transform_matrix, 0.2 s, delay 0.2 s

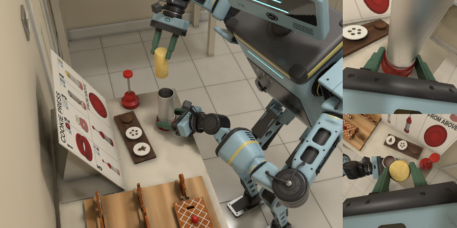R 440 -204 255, 53 27 -81, 45 -89 0, 44. L 466 -138 27, 37 -85 -37, -92 -40 -1, 67. Base. Camera 1039 791 1135, -38 -60 -71, -84 54 -1
right matrix: 0.722 0.449 0.526 0.440 0.361 -0.893 0.268 -0.204 0.591 -0.004 -0.807 0.255; gripper: 0.044
left matrix: 0.142 -0.918 0.371 0.466 -0.340 -0.397 -0.853 -0.138 0.930 -0.005 -0.368 0.027; gripper: 0.067
base: 0.000 0.000 0.000

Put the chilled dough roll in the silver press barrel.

right matrix: 0.723 0.451 0.523 0.447 0.365 -0.892 0.266 -0.186 0.586 -0.001 -0.810 0.256; gripper: 0.038
left matrix: 0.142 -0.918 0.371 0.466 -0.340 -0.397 -0.852 -0.138 0.930 -0.005 -0.369 0.027; gripper: 0.058
